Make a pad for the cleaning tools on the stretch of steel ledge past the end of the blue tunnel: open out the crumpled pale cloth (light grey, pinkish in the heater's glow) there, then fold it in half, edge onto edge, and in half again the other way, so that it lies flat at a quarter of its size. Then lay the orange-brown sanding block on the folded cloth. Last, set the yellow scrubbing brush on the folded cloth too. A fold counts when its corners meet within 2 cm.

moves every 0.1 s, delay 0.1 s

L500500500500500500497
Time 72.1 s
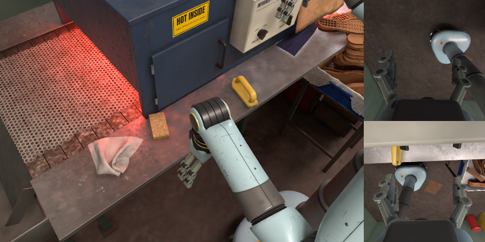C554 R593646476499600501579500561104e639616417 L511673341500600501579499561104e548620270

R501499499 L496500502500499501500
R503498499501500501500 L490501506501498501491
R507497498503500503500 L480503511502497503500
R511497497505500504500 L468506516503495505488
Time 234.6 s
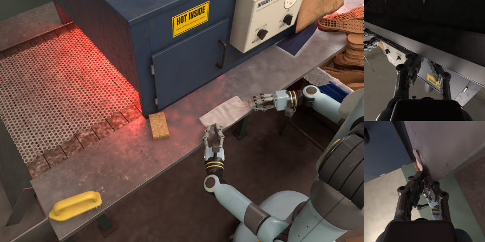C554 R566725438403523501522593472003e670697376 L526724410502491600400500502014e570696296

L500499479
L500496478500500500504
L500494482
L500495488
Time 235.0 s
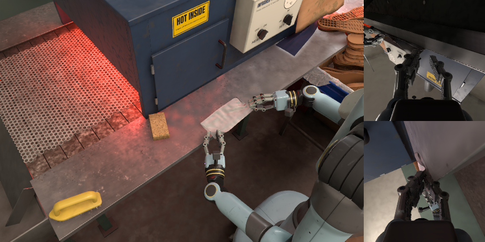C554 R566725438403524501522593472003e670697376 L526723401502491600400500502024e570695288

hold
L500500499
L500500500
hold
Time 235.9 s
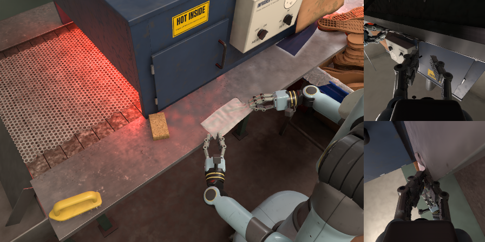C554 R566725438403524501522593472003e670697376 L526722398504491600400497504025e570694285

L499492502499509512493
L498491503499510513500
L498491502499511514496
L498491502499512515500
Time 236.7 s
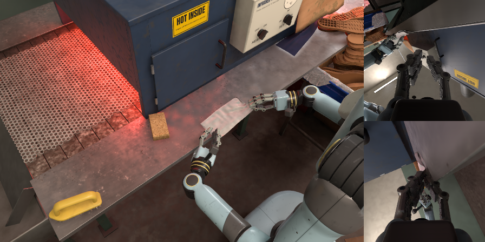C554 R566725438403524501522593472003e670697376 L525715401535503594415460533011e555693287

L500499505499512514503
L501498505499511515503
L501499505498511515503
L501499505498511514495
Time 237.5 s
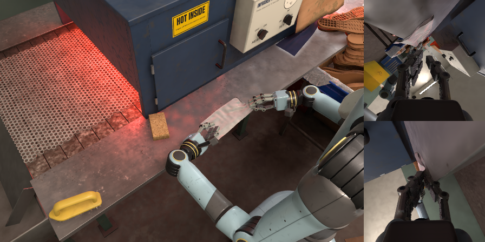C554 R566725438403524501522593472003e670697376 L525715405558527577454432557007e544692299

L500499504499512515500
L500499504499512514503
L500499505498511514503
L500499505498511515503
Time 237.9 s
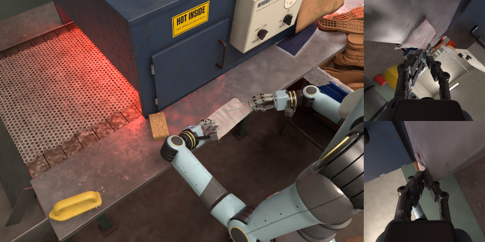C554 R566725438403524501522593472003e670697376 L525715407562541566481426564011e541691306

L500499505499511515496
L500501504499511514500
L501502504498511514500
L501504504498511515500
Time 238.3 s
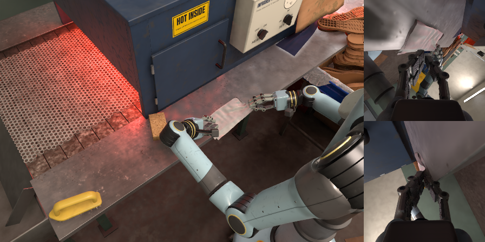C554 R566725438403524501522593472003e670697376 L525715409562556555508426566003e540690314

L501505504499511515500
L501506503498511514500
L501505503498511514500
L501505504498511515500
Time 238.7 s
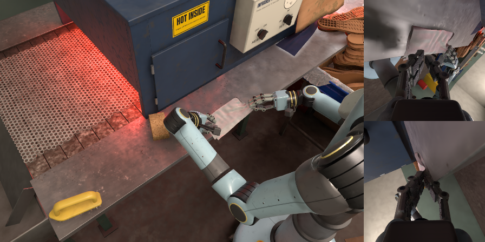C554 R566725438403524501522593472003e670697376 L526718410556570544535432564003e542690322

L501506504499512515500
L501506504499512514500
L501506503498510514500
L501508502498508512500
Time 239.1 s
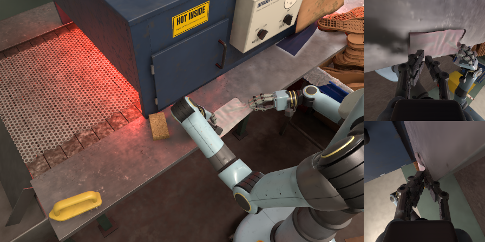C554 R566725438403524501522593472003e670697376 L526721412546582534559443557003e547690330

L501510502499506508500
L501512501500503504500
L500512500500501502500
L500510500
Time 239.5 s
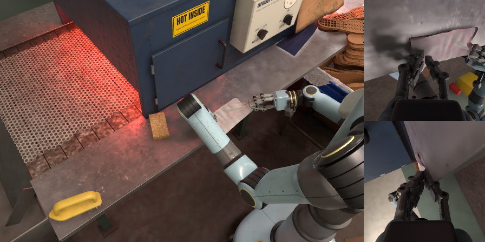C554 R566725438403524501522593472003e670697376 L526725413539587531568450553003e551690333

L499506502
L497502504
L495502506
L494501507
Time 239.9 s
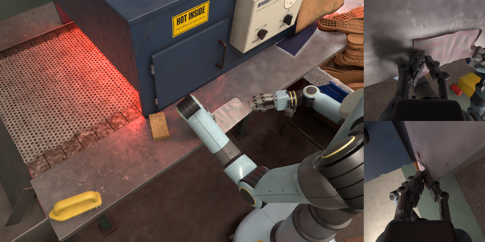C554 R566725438403524501522593472003e670697376 L525727414539587530569450553002e551690334

L494501507
L495501506
L497501504
hold
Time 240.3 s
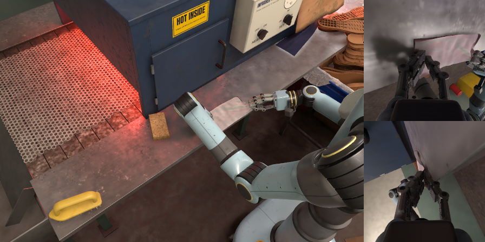C554 R566725438403524501522593472003e670697376 L523727417539587530569450553002e548688336

hold
hold
R500499499
R500499497500500501504
R500499497 L500501500
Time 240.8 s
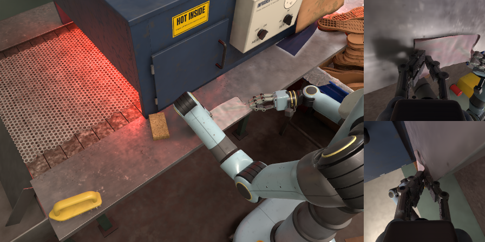C554 R566725438403523501522593472003e670697376 L523727417539587530569450553002e548688337

R500498498500500500506
hold
R500498499
R503497500
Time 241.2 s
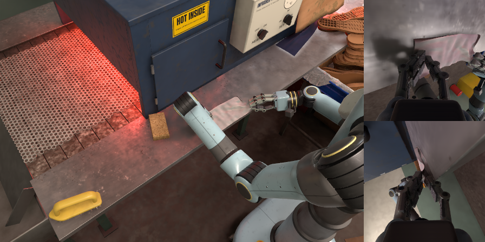C554 R566725437403523501522593472009e670697375 L523727417539587530569450553002e548688337

R507497500
R511498500
R514498500500500500505
R518496500
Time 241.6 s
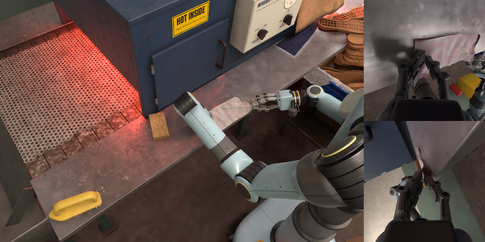C554 R569724437403523501522593472009e673697375 L523727417539587530569450553002e548688337

R521493500500500500509
R523491500
R523489500
R518492500
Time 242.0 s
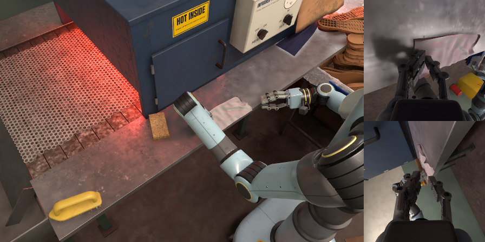C554 R579720437403524501522593472018e682696375 L523727417539587530569450553002e548688337

R511495500
R505497500
R501499500500500501505
R500500500
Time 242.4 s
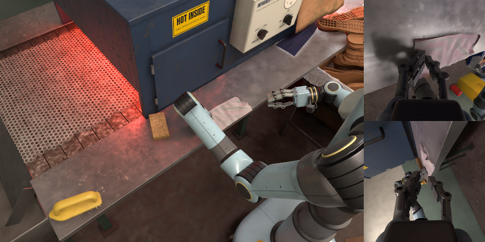C554 R583718437403523501522593472018e689694375 L523727417539587530569450553002e548688337

hold
R500500499500500500497
hold
hold
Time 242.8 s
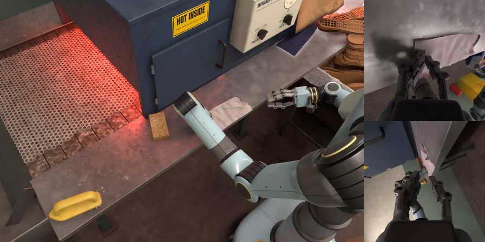C554 R583719437403523501521593472020e689694375 L523727417539587530569450553002e548688337

hold
L498501498
L494501495
L488501489499500502500
L483502484497500503500
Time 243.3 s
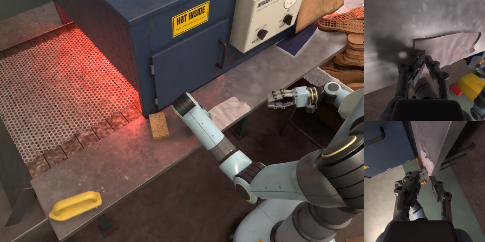C554 R583719437403523501521593472020e689694375 L521727416539587530569451553002e547688336

L478502480496500504500
L473501478496500505500
L470501476495500506500
L470501476495500506500
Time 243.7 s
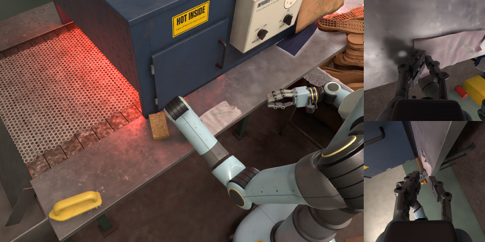C554 R583719437403523501521593472020e689694375 L511728408533591526572458555002e542688332

L470501476495500506500
L470501476495500506500
L470501475495499506500
L470501475495499506500
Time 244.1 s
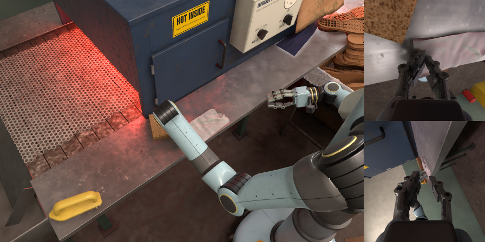C554 R583719437403523501521593472020e689694375 L498728398525595519575469558002e535686327

L470501475494500506500
L470501476495500506500
L470501476495500506500
L470501476495500506500
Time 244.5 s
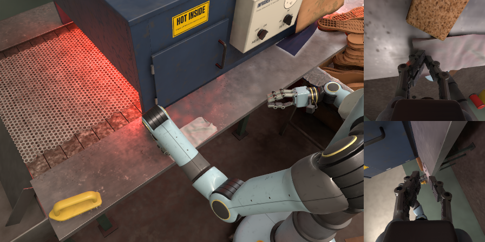C554 R583719437403523501521593472020e689694375 L485728388516598513577479560002e529684322

L470501476496500506500
L470501476496500505500
L470501475496499504500
L470501476497500504500
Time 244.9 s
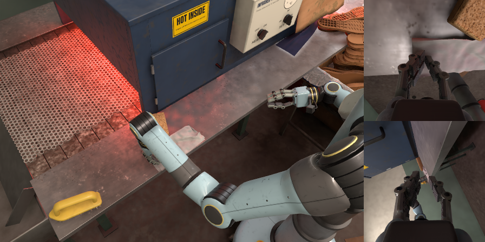C554 R583718437403523501521593472020e689694375 L473728378509599506579489561002e523681318

L470501476497500504500
L471501476497500504500
L471500476498500503500
L471500476498499503500
